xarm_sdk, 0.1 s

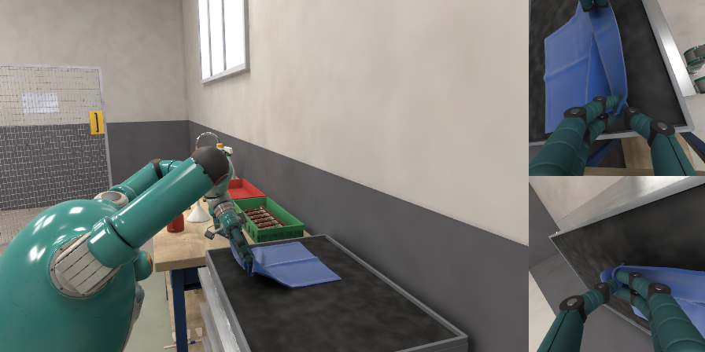R 449 -81 1034, 25 -66 -71, 28 75 -60, 0, tips 0 -7 146, 12 7 148, -12 7 145. L 454 142 1022, 24 -49 -84, -89 24 -40, 0, tips 0 6 145, 12 -4 147, -12 -1 147. Camera 203 -1064 1469, 28 94 -19, 96 -29 -2
right.set_servo_cartesian([448.5, -80.7, 1034.5, -139.6, 21.9, 177.3])
right.set_gripper_position(0)
right.move_thumb(0.0, -6.9, 145.7)
right.move_index(11.5, 7.0, 147.9)
right.move_middle(-11.5, 6.6, 145.4)
left.set_servo_cartesian([454.3, 141.5, 1021.8, -154.7, -22.3, -115.2])
left.set_gripper_position(0)
left.move_thumb(0.0, 5.8, 144.6)
left.move_index(11.5, -4.3, 146.6)
left.move_middle(-11.5, -1.4, 146.6)

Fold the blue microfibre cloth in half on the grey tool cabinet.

right.set_servo_cartesian([422.1, -80.3, 1013.1, -133.5, 19.1, 175.0])
right.move_thumb(0.0, 17.8, 131.9)
right.move_index(11.5, -15.5, 137.1)
right.move_middle(-11.5, -9.4, 137.9)
left.set_servo_cartesian([426.8, 141.9, 994.0, -156.1, -26.4, -121.1])
left.move_thumb(0.0, -16.3, 132.3)
left.move_index(11.5, 14.4, 137.2)
left.move_middle(-11.5, 17.3, 136.2)
